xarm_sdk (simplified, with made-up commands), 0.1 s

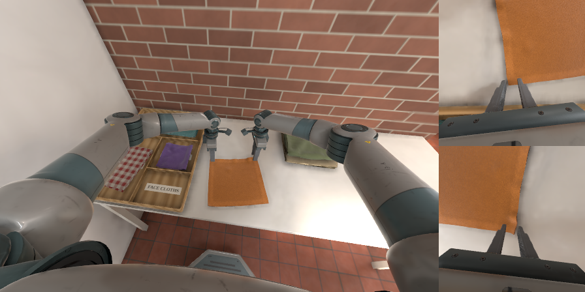R 693 -115 843, -7 -1 -100, 98 17 -7, 32. L 653 122 845, -7 -1 -100, -98 -17 7, 32. Base. Head 8 50. Camera 134 11 1576, 63 9 -77, 14 -99 0
right.set_servo_cartesian([692.7, -114.6, 842.8, -176.1, -0.1, 99.8])
right.set_gripper_position(214)
left.set_servo_cartesian([652.6, 121.7, 845.2, 176.2, 0.0, -80.4])
left.set_gripper_position(213)
base.move(0.0, 0.0, 0.0)
head.move(7.9, 50.0)

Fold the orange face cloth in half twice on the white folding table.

right.set_servo_cartesian([694.0, -115.4, 815.6, -177.0, 0.0, 99.8])
left.set_servo_cartesian([652.5, 122.6, 818.0, 177.0, -0.1, -80.4])
base.move(0.1, 0.0, 0.0)
